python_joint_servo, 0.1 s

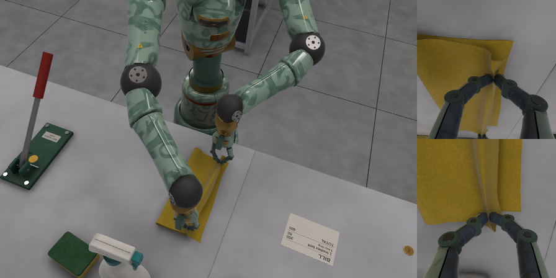R joints 68 29 -79 38 78 -72 -35, 502 -273 34, 0 0 -100, 73 68 0, 0, tips 0 -3 97, 0 7 97. L joints 66 1 -97 79 -124 67 128, 363 -125 34, 17 -18 -97, 73 68 0, 0, tips 0 12 96, 0 1 96. Torso joints 471. Camera 803 -387 825, -53 27 -81, 40 91 4
right.servo_j([1.189, 0.515, -1.383, 0.657, 1.358, -1.261, -0.604])
right.gripper.move(0.000)
right.move_thumb(0.000, -0.003, 0.097)
right.move_index(0.000, 0.007, 0.097)
left.servo_j([1.157, 0.013, -1.701, 1.374, -2.160, 1.161, 2.238])
left.gripper.move(0.000)
left.move_thumb(0.000, 0.012, 0.096)
left.move_index(0.000, 0.001, 0.096)
torso.move(0.471)

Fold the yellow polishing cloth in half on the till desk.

right.servo_j([1.200, 0.483, -1.381, 0.603, 1.362, -1.265, -0.663])
right.move_thumb(0.000, 0.019, 0.081)
right.move_index(0.000, -0.024, 0.074)
left.servo_j([1.159, 0.004, -1.695, 1.375, -2.164, 1.176, 2.269])
left.move_thumb(0.000, 0.003, 0.093)
left.move_index(0.000, 0.013, 0.089)
